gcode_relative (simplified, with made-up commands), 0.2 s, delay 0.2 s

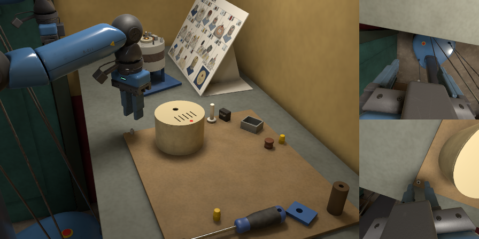R 357 -109 925, 0 0 -100, 61 -79 0, 26. L 160 211 977, 0 0 -100, 0 -100 0, 94. Base. Camera 246 -959 1406, 23 83 -51, 96 -28 -1

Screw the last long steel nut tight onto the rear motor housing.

T1 G91 G1 X-0.7 Y-0.3 Z-1.3 A0.2 B0.0 C0.5 S26.4
